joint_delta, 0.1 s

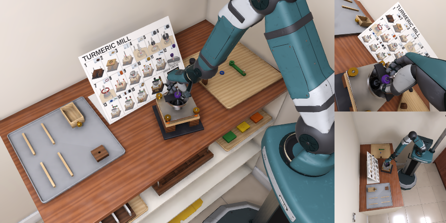R joints 59 34 126 -18 -7, 325 -412 156, -6 -5 -100, 60 -80 1, 35, tips 15 22 124, 23 72 125, 6 72 125. Torso joints 861. Base. Camera 485 351 1029, -10 -61 -78, -99 17 -1

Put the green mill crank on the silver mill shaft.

R500488502510500502t500500500i500500500m500501500 B500500500
